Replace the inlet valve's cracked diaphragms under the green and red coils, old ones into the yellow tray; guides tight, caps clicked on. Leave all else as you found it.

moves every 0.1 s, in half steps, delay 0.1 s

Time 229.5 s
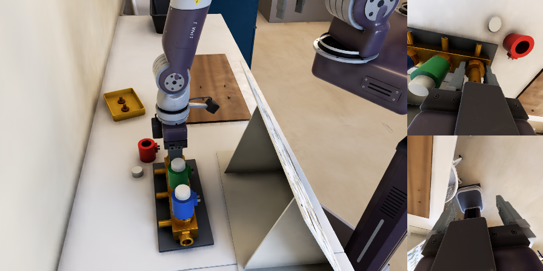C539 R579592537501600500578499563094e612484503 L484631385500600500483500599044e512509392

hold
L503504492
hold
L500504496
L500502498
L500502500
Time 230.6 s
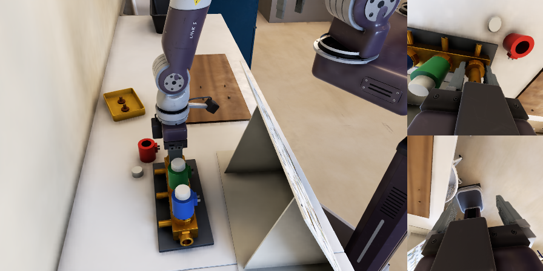C539 R579592536501600500578499563094e612484503 L484631385500600500483500599044e512509393

L502502504
hold
L502504502
L500504502
L498502504
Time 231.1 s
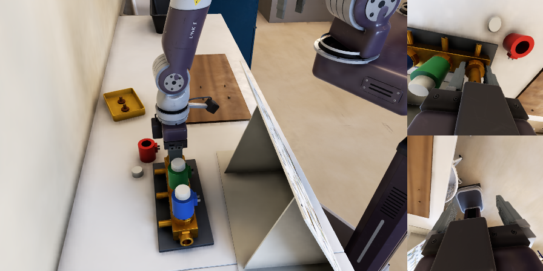C539 R579592537501600500578499563094e612484503 L484631385500600500483500599044e512509392

L496502504
L494504501
L492502503
L489502505
L488502503
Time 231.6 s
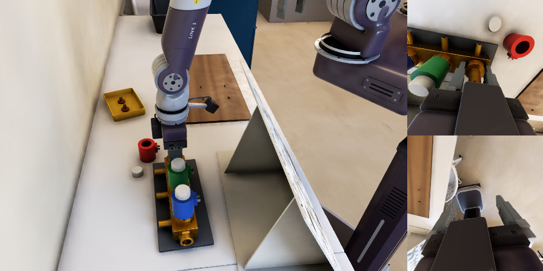C539 R579592536501600500578500563094e612484503 L484631385501600500483500599044e512510393

L492502499
L494502497
L496502498498500502500
L500500496
L502498496
